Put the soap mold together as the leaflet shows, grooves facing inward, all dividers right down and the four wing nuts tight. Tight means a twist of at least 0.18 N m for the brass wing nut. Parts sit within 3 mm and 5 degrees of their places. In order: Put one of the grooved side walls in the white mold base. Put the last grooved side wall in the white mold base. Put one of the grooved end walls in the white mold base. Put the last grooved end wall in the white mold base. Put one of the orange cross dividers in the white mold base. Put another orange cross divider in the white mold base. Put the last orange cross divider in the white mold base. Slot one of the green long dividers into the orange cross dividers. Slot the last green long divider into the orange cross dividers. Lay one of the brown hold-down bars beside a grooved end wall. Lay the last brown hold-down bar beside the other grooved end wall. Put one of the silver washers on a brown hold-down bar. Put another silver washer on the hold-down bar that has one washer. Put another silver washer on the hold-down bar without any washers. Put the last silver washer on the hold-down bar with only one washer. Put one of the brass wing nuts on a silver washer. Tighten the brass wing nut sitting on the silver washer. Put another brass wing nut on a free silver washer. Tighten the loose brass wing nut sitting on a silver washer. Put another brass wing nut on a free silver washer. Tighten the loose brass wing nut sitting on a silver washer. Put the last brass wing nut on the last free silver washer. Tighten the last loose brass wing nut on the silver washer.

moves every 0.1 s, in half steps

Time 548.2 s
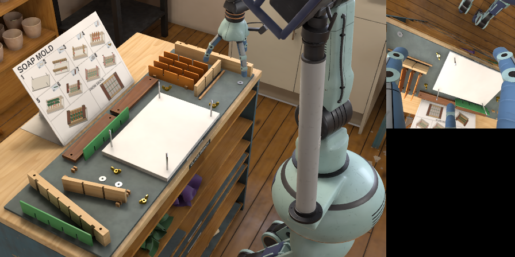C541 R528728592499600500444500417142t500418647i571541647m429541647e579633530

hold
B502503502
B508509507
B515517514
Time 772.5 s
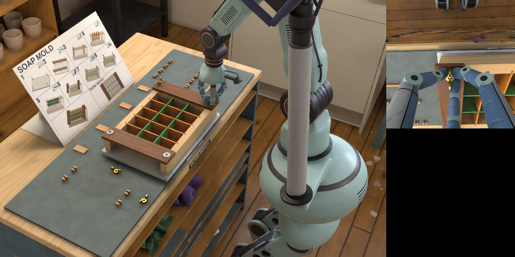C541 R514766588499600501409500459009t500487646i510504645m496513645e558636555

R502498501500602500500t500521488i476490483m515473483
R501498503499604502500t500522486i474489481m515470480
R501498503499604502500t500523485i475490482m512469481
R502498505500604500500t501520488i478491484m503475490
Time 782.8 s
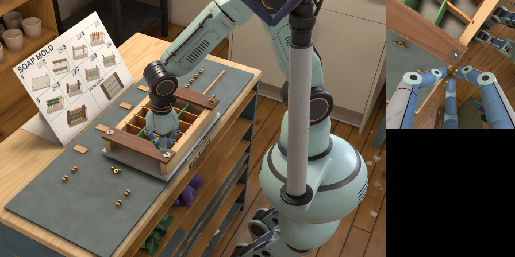C541 R478754519499600506591503458010t500485646i512507646m491505646e543640538

R516524533505490498500
R507534515
R504530506
R501520503500500500500
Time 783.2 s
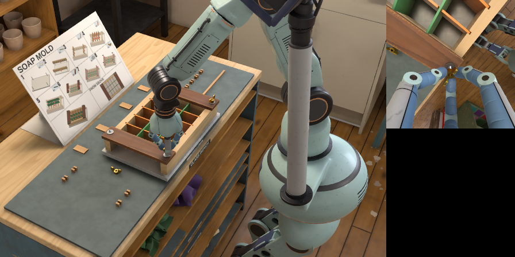C541 R480761523500600507592503461010t500485646i512507646m491505646e541640538

R499510502
R500504500
Rt500506497i495494496m503498499
hold
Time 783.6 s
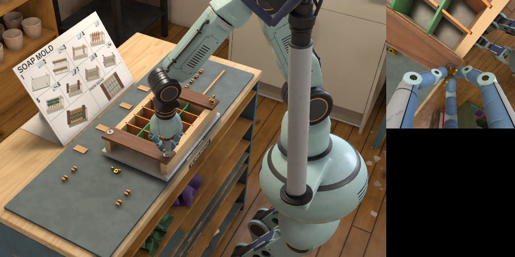C541 R480761523500600507592503461010t500485646i512507646m491506646e540641538

hold
R500504500
R500508500
R499510502
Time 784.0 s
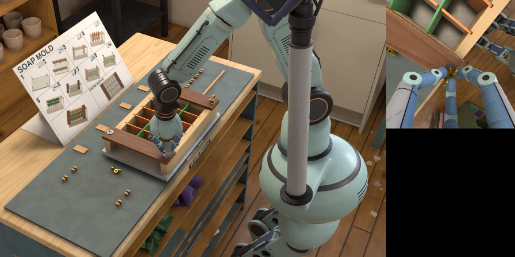C541 R480763523500600507592503461010t500485646i513507646m491506646e540641538

R499508502
R500506500
hold
hold
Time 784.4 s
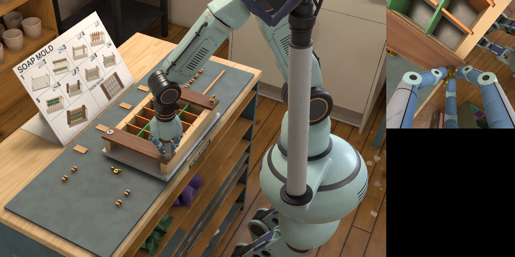C541 R480764523500600507592503461010t500485646i513507646m491506646e539641538

hold
Rt500504498i496495498m502498499
Rt500501499i499498499m501499499
Rt500499500i501501500m499501500
